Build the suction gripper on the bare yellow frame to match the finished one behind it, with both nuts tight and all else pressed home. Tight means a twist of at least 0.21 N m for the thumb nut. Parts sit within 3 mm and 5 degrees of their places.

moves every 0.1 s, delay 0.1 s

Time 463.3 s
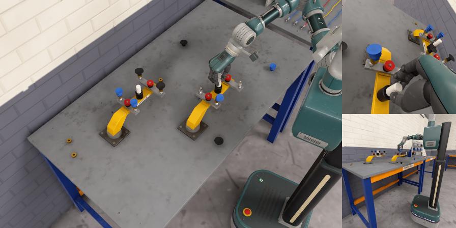C556 R547785490500600496411499455010t516534624i525560626m506558625r490543556l478542551e635724548

R500508498i495479491
R501511498t505534484
R500514498e499503501
R500514498t504534484i495482492m500486492e500502501
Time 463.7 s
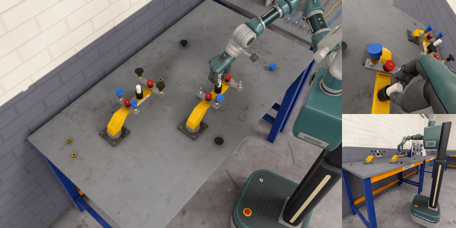C556 R547786490499600496411498455009t516534624i525559626m506557624r490543556l478542551e634724549

R500513499500500499500
hold
R501513498
R501512498
R501507498
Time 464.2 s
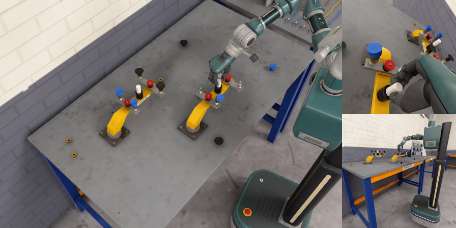C556 R547786490499600496411497455010t516533624i523560626m507557624r490543556l478542551e634724548

R501501498
R501498497
R501496497
R501495497
